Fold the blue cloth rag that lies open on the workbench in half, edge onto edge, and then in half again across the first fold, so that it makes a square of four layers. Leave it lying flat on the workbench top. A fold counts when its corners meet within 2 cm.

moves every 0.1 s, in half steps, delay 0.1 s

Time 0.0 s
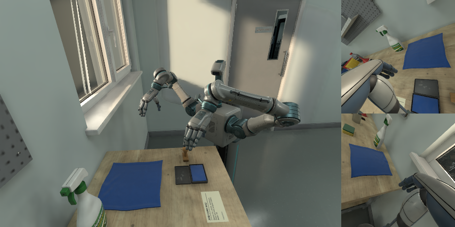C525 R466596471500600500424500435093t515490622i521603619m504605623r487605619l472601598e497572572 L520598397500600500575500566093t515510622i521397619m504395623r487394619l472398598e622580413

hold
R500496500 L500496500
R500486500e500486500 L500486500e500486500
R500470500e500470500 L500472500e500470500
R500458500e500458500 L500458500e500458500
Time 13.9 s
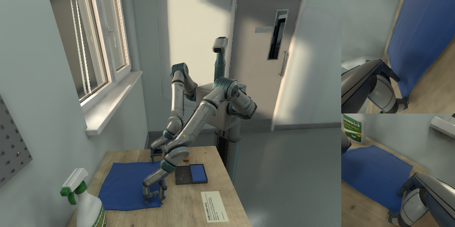C525 R477643419501597474400500497022t515519622i515576623m506536587r492531578l482532570e512545502 L476643361502586449600500503022t515481622i515424623m507464587r492469578l482468570e557552425

hold
R500502500 L499502498
R499504498 L499504498
R501506497 L501504497
R501506497 L501504497
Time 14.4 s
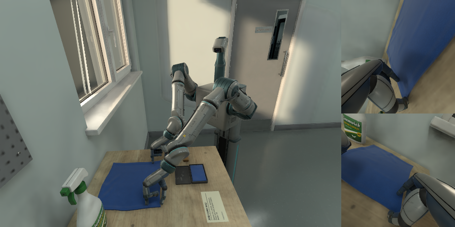C525 R477644419501597474400500497022t515519622i515576623m506536587r492531578l482532570e512545501 L476644361502586449600500503022t515481622i515424623m507464587r492469578l482468570e557552425

R499506498 L501506497
R499506498
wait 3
Ri500501500
R501506497 L500508496i501499500
Ri500501499
hold
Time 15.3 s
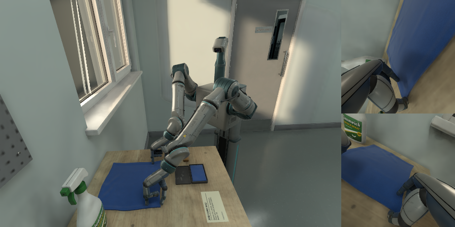C525 R477644419501597474400500497022t515519622i515576623m506536587r492531578l482532570e512546501 L476644361501586449600500503022t515481622i515424623m507464587r492469578l482468570e557552425

Lt501500500
R499506498
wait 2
Ri500500501 Li506508501
Li505516498
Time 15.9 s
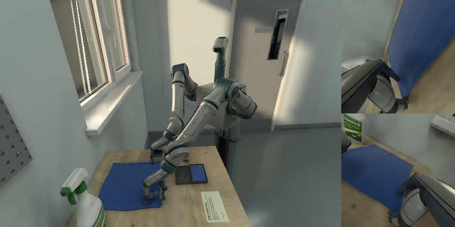C525 R477644419501597474400500497022t515519622i515577622m506536587r492531578l482532570e512546501 L476644361501586449600500503022t515481622i516424623m507464587r492469578l482468570e557553425

Ri499499501 Lt502486500i504518498
Lt504472496i502518497
L502510499t504471495i501516495
Li500516494
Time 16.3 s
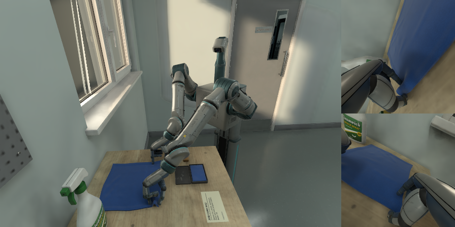C525 R477644418501597474400500497022t515519622i515576623m506536587r492531578l482532570e512546501 L476643361501586449600501503002t517469622i520439622m507464587r492469578l482468570e557553424

hold
hold
Ri500501499
Ri500501499
hold
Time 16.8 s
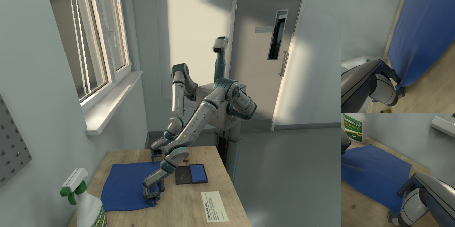C525 R477644418501597474400500497022t515519622i515576623m506536587r492531578l482532570e512546501 L476643361501586449600501503000t518459621i521442621m507464587r492469578l482468570e557553425

hold
Ri505495500
Ri505493501
Rt501507500i505486499
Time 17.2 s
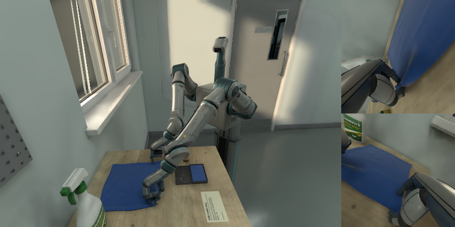C525 R477644418501597474400500497021t515519622i518574623m506536587r492531578l482532570e512546501 L476643361501586449600500503000t518459621i521442621m507464587r492469578l482468570e557552425

Rt502516500i503484497
Ri501483496
Ri500486496
Ri499489497
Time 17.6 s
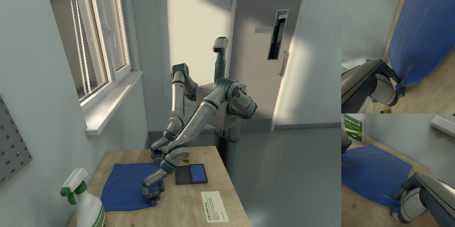C525 R477644418501597474400500497000t517531622i521556620m506536587r492531578l482532570e512546501 L476643361501586449600501503000t518459621i521442621m507464587r492469578l482468570e557553425

Ri499491497
hold
hold
hold
R502490499500500500500 L504492500
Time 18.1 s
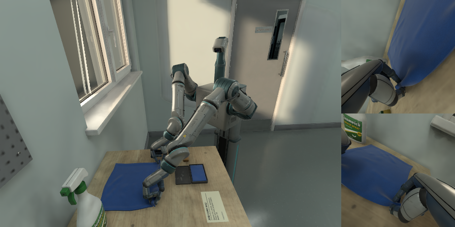C525 R477644418501597474400500497000t517532623i520550619m506536587r492531578l482532570e512546501 L476643361501586449600500503000t518459621i521442621m507464587r492469578l482468570e557552425

R506470499 L507474501
R509452500 L509454500502500499500
R511440503e501478527 L512440500
R513430502e500476532 L512428500
